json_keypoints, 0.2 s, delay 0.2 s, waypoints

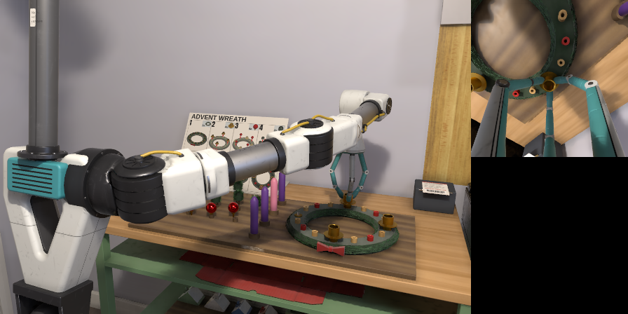R 716 -500 922, 0 0 -100, 97 25 0, 23, tips 0 -19 198, 15 8 198, -15 9 198. Base. Camera -540 -656 1371, 89 38 -25, 39 -92 -1
{"arm": {"points": [715.3, -500.6, 1041.8, 694.9, -505.7, 921.7, 736.3, -495.1, 921.8], "thumb": [0.0, -19.1, 197.8], "index": [14.8, 8.3, 198.5], "middle": [-14.7, 9.1, 197.9]}, "base": [0.0, 0.0, 0.000]}

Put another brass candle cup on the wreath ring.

{"arm": {"points": [714.4, -501.4, 1042.2, 700.6, -502.1, 922.2, 729.2, -501.2, 922.3], "thumb": [0.0, -8.5, 194.1], "index": [-1.9, 2.2, 192.5], "middle": [0.4, -3.9, 190.5]}}
